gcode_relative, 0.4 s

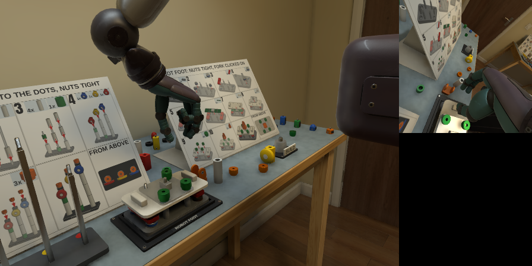R 495 64 146, 1 0 -100, -14 -99 0, 29, tips 15 25 124, 24 69 126, 7 69 125, -10 40 66, -22 39 60. Base. Camera 51 398 329, 71 -63 -31, -68 -74 -6

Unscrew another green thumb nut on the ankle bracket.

G91 G1 X-0.5 Y27.6 Z-39.9 A0.2 B0.3 C-38.7 S29.9
